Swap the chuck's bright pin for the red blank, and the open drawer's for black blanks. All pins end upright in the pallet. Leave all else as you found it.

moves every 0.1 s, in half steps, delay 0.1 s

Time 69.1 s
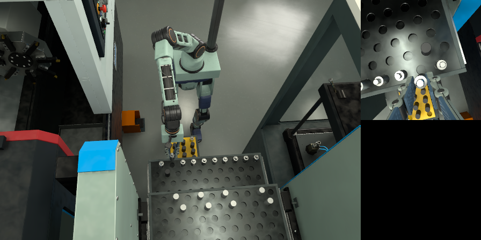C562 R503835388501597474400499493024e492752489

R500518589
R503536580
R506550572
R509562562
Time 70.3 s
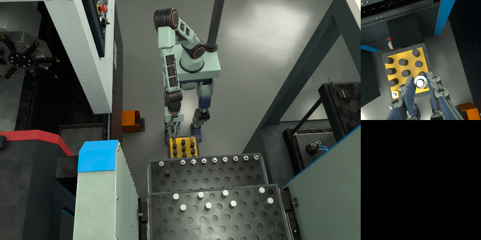C562 R506874432501596474400499493024e494741507

R506578547
R503576533
R502568518
R501564510
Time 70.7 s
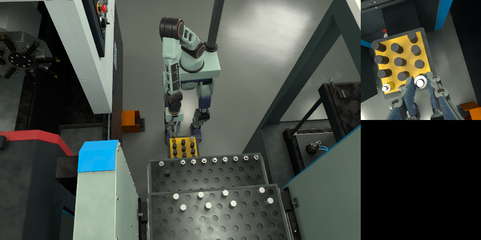C562 R506891440502596474400500493024e501744496

R499560504
R499552503
R498540501
R497526499
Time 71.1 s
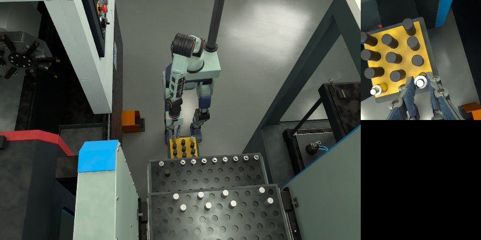C562 R507904441502597474400500493024e514751479

R497516499
R500508500
R500502500
hold
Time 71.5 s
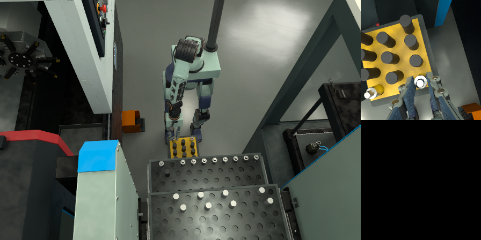C562 R507907441501597474400499493024e517755474

hold
hold
R502500499
R503502501
R501504502
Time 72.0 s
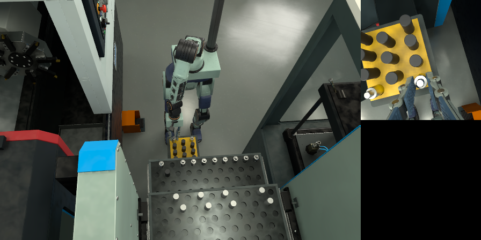C562 R507908441501597474400499493024e517755474

R500504500
R500504500
R500506500
R500506500
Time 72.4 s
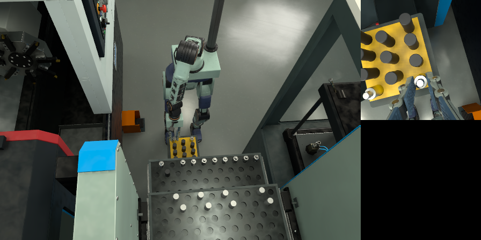C562 R507909441501597474400499493024e518756473

R500506500
R500508500
R500508500
R500508500
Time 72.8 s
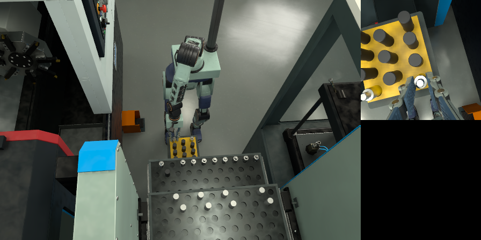C562 R507911441501597474400499493024e519757471

R500508500e509510490
R500506500
R500504500
R500502500
